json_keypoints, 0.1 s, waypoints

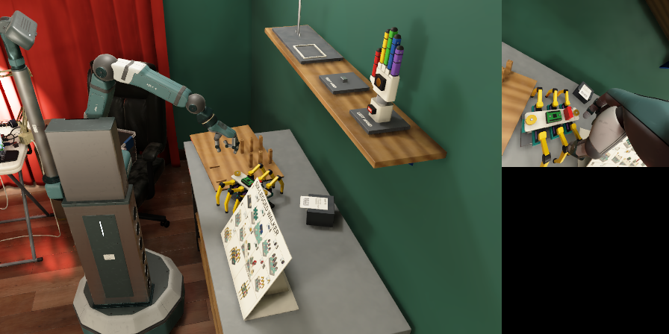R -61 -540 282, 0 0 -100, -24 -97 0, 33, tips 15 14 124, 15 79 125, 6 44 74. Base. Camera -1552 -529 1258, 81 -6 -58, -7 -100 0
{"arm": {"points": [-60.7, -540.0, 402.2, -54.7, -514.5, 282.2, -67.4, -565.8, 282.3], "thumb": [15.3, 13.6, 124.4], "index": [15.2, 79.3, 125.4], "middle": [6.2, 43.5, 74.2]}, "base": [0.0, 0.0, 0.000]}

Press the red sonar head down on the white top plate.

{"done": true}
